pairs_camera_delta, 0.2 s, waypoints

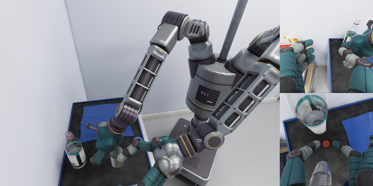R -232 312 861, -51 66 55, 6 -61 79, 49, tips 0 -40 231, 37 164 207, 0 37 234, -37 164 207. L -57 308 626, -89 44 11, -21 -60 77, 104, tips 0 67 232, 37 -65 235, 0 -65 235, -37 -65 235. Camera 834, 2 -79 -61

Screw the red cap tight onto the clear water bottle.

R: position x=+0 y=+5 z=+3 rotation rx=-0.1 ry=-0.1 rz=+0.0 grip=+1 thumb thumb_x=+0 thumb_y=+0 thumb_z=+0 index index_x=+0 index_y=+0 index_z=+0 middle middle_x=+0 middle_y=+0 middle_z=+0 ring ring_x=+0 ring_y=+0 ring_z=+0 | L: position x=+0 y=+1 z=-1 rotation rx=+0.0 ry=+0.3 rz=+0.2 grip=+1 thumb thumb_x=+0 thumb_y=+1 thumb_z=+0 index index_x=+0 index_y=-1 index_z=+0 middle middle_x=+0 middle_y=-1 middle_z=+0 ring ring_x=+0 ring_y=-1 ring_z=+0
